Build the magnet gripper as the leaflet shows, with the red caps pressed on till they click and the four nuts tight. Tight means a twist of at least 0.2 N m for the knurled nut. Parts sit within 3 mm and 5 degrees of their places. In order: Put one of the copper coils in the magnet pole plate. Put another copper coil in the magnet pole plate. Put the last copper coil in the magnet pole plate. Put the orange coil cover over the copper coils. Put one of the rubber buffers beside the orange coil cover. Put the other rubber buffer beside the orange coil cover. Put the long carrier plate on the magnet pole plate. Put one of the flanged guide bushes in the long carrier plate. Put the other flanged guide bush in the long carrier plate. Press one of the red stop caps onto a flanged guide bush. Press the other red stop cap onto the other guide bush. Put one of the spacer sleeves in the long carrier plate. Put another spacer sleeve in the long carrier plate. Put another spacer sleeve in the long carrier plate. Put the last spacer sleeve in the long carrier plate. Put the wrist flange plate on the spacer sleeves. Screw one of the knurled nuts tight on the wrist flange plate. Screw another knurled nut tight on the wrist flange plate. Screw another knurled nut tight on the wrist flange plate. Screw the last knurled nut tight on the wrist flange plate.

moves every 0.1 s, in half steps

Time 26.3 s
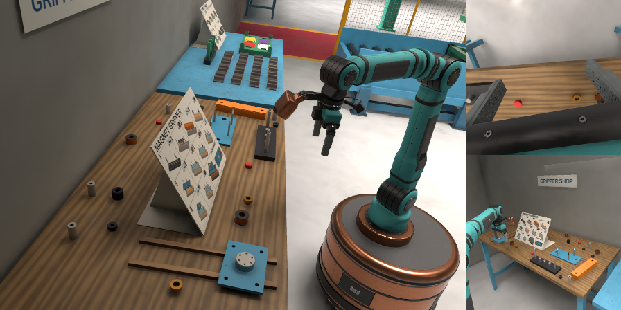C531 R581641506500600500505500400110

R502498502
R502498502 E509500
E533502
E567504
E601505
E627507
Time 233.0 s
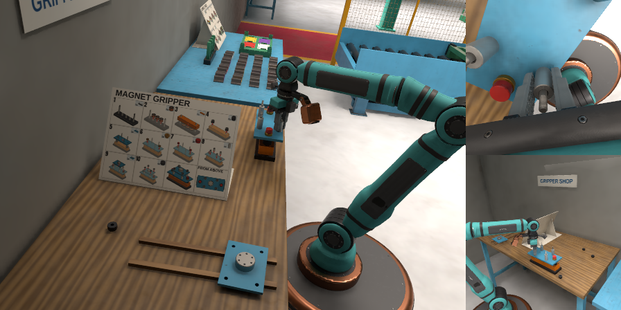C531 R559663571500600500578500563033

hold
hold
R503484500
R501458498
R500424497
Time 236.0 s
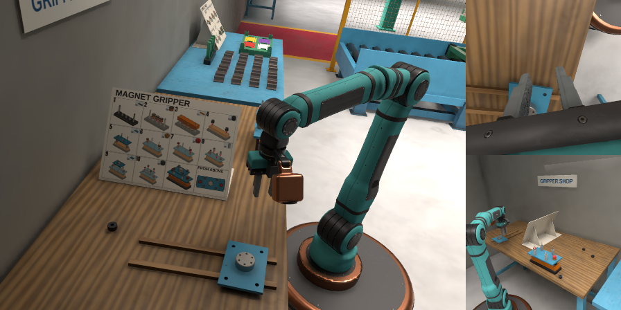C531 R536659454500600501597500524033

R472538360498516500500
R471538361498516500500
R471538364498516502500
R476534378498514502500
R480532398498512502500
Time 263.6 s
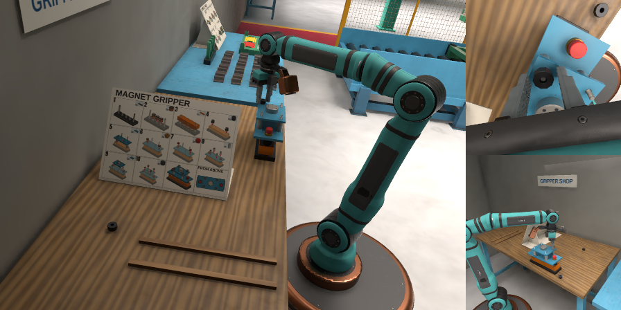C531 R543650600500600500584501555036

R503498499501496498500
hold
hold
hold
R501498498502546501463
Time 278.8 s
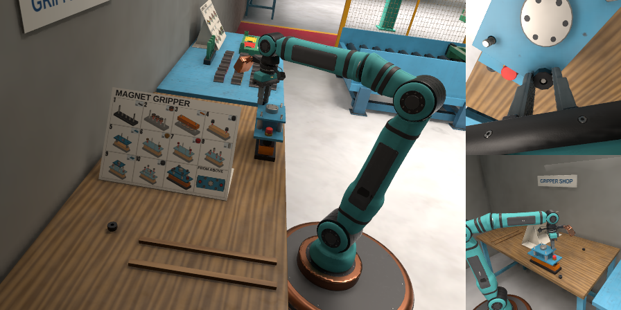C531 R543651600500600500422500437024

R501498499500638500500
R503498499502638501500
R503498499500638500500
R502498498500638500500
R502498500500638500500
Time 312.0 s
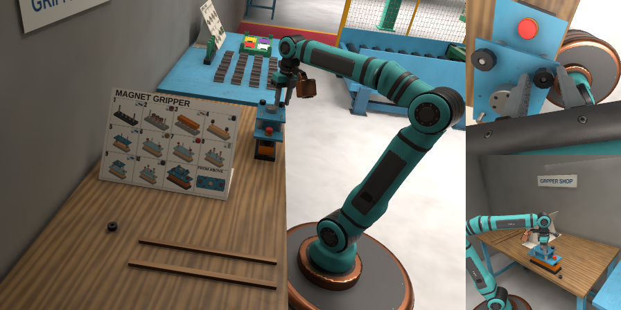C531 R561650598499600500588501548036

hold
R503498499
hold
hold
R503498499500546500464
R503498499500592500500
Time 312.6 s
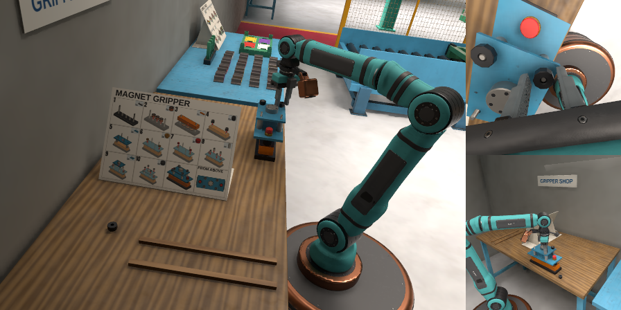C531 R561650598500600500588500548032

R503498499500630500500
R503498499499642502500
R502500498500644502500
R502500500500646502500
R502498499500646500500
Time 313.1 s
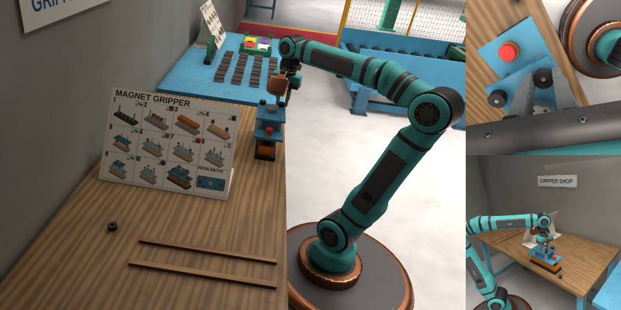C531 R561650598500600500589500455024

R502498499501646502500
R502500499501644502500
R501500498502644501500
R501500498500644500500
R502500501500644500500
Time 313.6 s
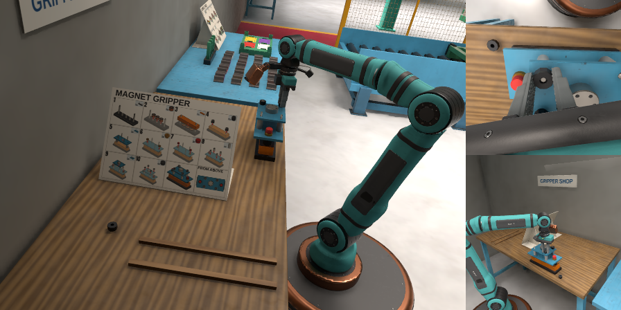C531 R561650598500600500507500400024

R502500500502646500500
R502500500502646500500
R502500499500646500500
R502500499500644500500
R501500499500644500500
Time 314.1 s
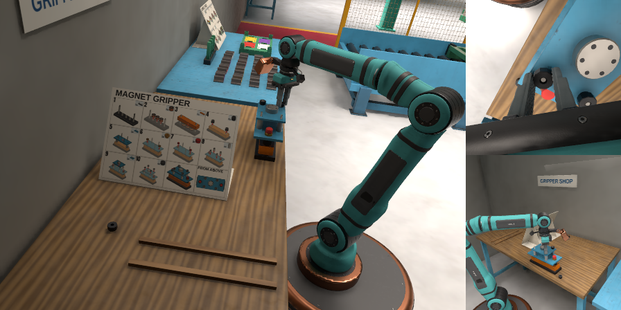C531 R561650598500600500417500444024

R501500498500644500500
R502500501500646500500
R502500500500646500500
R502500500500646500500
R502500500500644500500
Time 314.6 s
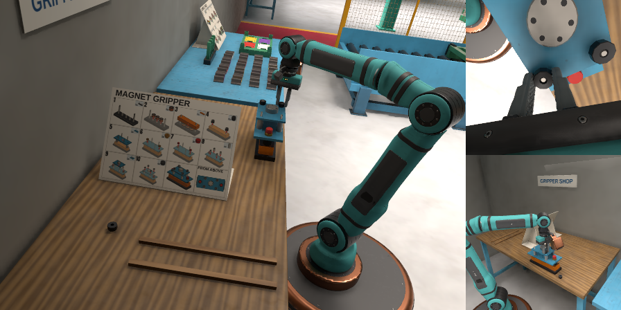C531 R561650598500600500409499542024

R502500499500644500500
R502500499500644500500
R501500498500644500500
R501500498500644500500
R502500501498646499500
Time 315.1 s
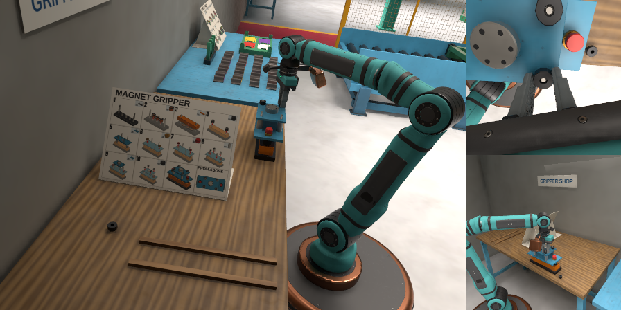C531 R561650598500600501490499599024

R502500500498638502500
R502500500500600502500
hold
hold
R502500499500504500500
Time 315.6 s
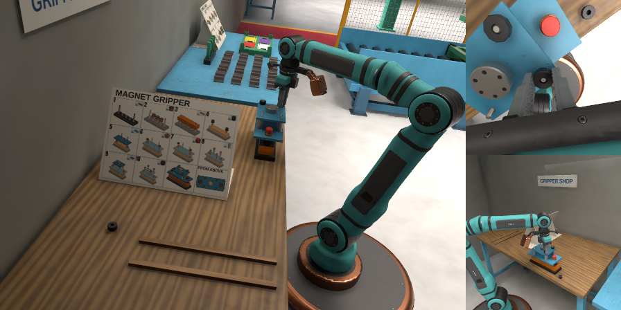C531 R561650598500600500551500586024

hold
hold
hold
R502500499498456501515
R502500499500412500512
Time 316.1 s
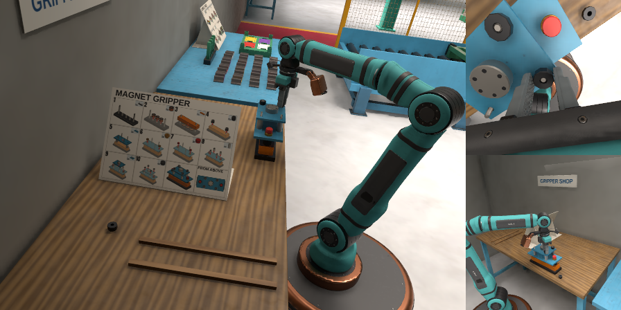C531 R561650598500600500543500590038

R502498499500376500500
R502498499500364500500
R502496500500362500500
R502498500500362500500
R502498500502362500500
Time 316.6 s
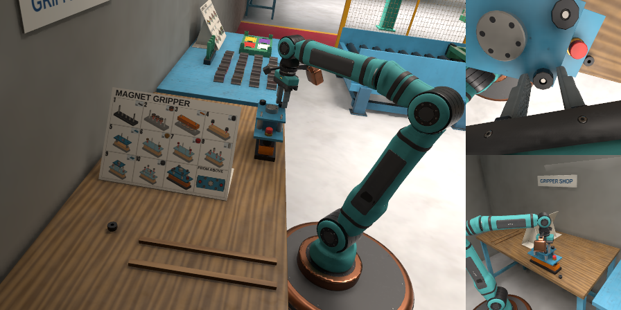C531 R561650598500600500451501587036

R503498499502362501500
R503498500502362501500
R503498500501362501500
R502498499500362500500
R502498499500362500500
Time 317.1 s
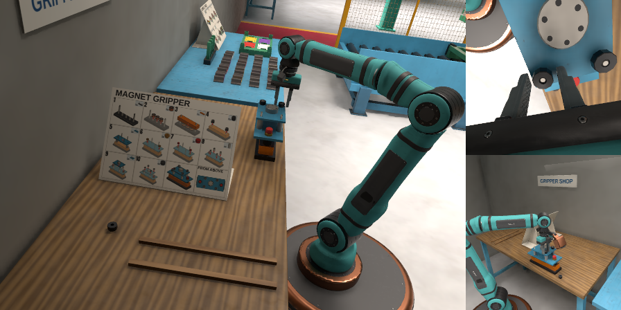C531 R561650598500600500400500507036

R502498498500362500500
R504498500500362502500
R504498499500362502500
R503498499499362502500
R503498500500362500500
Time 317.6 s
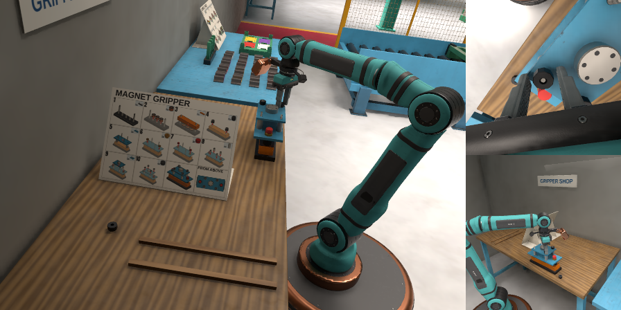C531 R561650598500600500439500421036

R501498499500362500500
R503498501500362500500
R502498499500362500500
R502498500500362500500
R502498500500362500500
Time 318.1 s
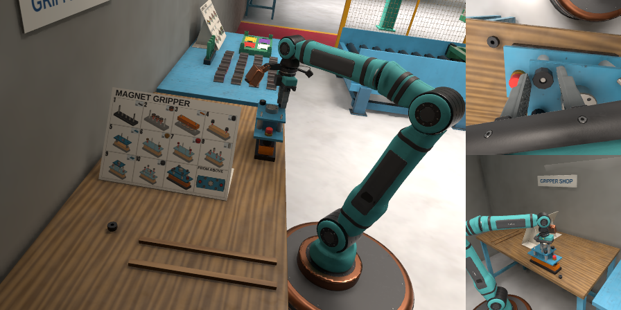C531 R561650598500600501533501406036

R502498500498362500500
R502498501498364499500
R503498500498364499500
R501498499500362500500
R502498499500362500500
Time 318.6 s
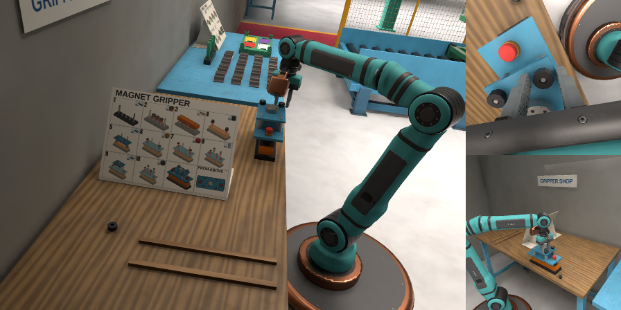C531 R561650598500600500597500475036

R502498499500370500500
R502498500500406500500
hold
hold
hold
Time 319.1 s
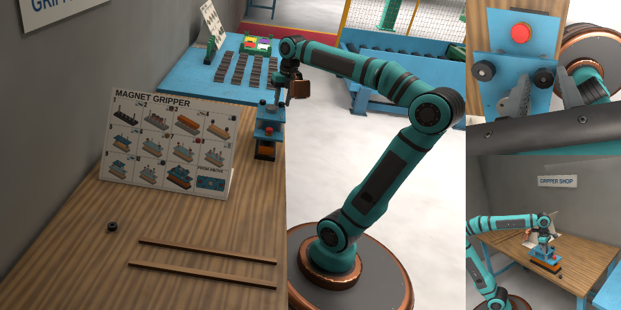C531 R561650598499600500597500526036

hold
R502498501500500500500
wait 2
R502498499500544500464
R502498499500588500500
R502500498500624500500
R502500498500634500500
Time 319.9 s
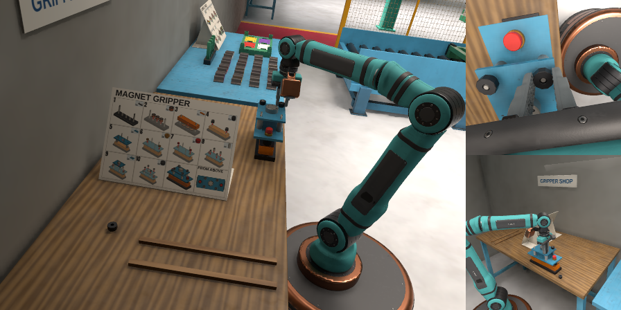C531 R561650598500600500599500489024

R502500500498638500500
R502500499499638503500
R502500499499638503500
R502500499500638500500
R501500498500638500500
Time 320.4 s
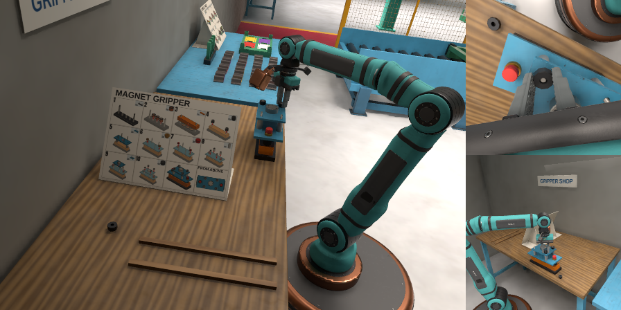C531 R561650598500600500546500411024

R501500498499638502500
R502500499499638502500
R502500500500638502500
R502500500500638500500
R502500499500638500500
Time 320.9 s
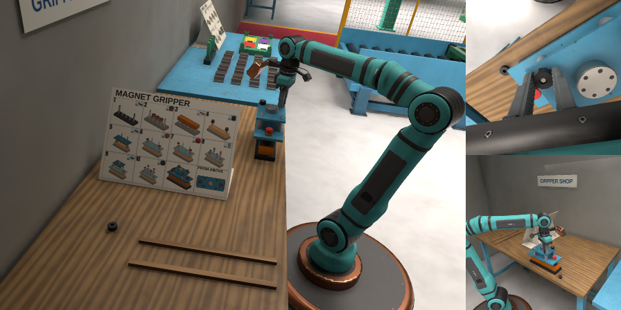C531 R561650598500600500451500413024

R502500499500638500500
R502500499500638500500
R500500500500638500500
R500500500500638500500
R502500501500638500500
